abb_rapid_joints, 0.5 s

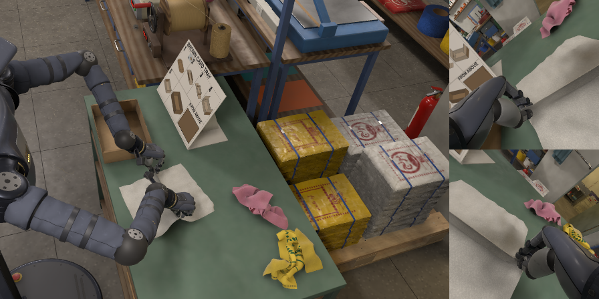R joints 69 34 -103 91 30 -49 76, 581 -109 901, 2 1 -100, 98 18 2, 0, tips 14 36 123, 23 48 125, 3 46 123, -10 43 56, -22 42 51. L joints 77 30 -117 99 28 -62 106, 547 117 901, 2 -1 -100, -99 -12 -2, 0, tips 16 -35 125, 24 -48 125, 7 -46 125, -10 -43 56, -22 -41 51. Torso joints 827. Base. Camera 226 -1037 2270, 33 62 -72, 93 -36 11
T_ROB_R: MoveAbsJ [69.2,33.5,-103.0,91.4,30.2,-49.0,75.9], vmax, fine, tool0;
T_ROB_R: g_MoveTo 0.0;
T_ROB_R: Set_thumb [14.1,36.4,123.4];
T_ROB_R: Set_index [23.1,47.6,124.8];
T_ROB_R: Set_middle [2.7,46.2,123.3];
T_ROB_R: Set_ring [-10.2,43.0,56.0];
T_ROB_R: Set_little [-21.9,42.1,50.9];
T_ROB_L: MoveAbsJ [77.4,30.0,-116.9,98.9,27.8,-62.1,105.8], vmax, fine, tool0;
T_ROB_L: g_MoveTo 0.0;
T_ROB_L: Set_thumb [16.2,-35.2,124.6];
T_ROB_L: Set_index [24.2,-47.8,124.9];
T_ROB_L: Set_middle [7.0,-46.4,125.1];
T_ROB_L: Set_ring [-9.7,-43.2,55.6];
T_ROB_L: Set_little [-21.9,-41.4,50.9];
Set_torso [827.2];
Set_base [0.0,0.0,0.0];

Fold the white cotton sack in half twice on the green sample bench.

T_ROB_R: MoveAbsJ [69.2,36.0,-103.9,96.9,27.6,-51.4,78.8], vmax, fine, tool0;
T_ROB_R: Set_thumb [17.4,55.8,115.8];
T_ROB_R: Set_index [19.6,36.0,119.9];
T_ROB_R: Set_middle [5.0,39.6,119.1];
T_ROB_R: Set_ring [-10.4,43.3,55.9];
T_ROB_R: Set_little [-21.2,41.8,51.0];
T_ROB_L: MoveAbsJ [76.7,31.0,-116.8,103.5,25.9,-65.7,107.9], vmax, fine, tool0;
T_ROB_L: Set_thumb [17.9,-59.7,114.7];
T_ROB_L: Set_index [19.7,-36.3,119.7];
T_ROB_L: Set_middle [4.3,-37.0,119.2];
T_ROB_L: Set_ring [-9.8,-42.8,55.7];
T_ROB_L: Set_little [-21.5,-41.2,51.2];
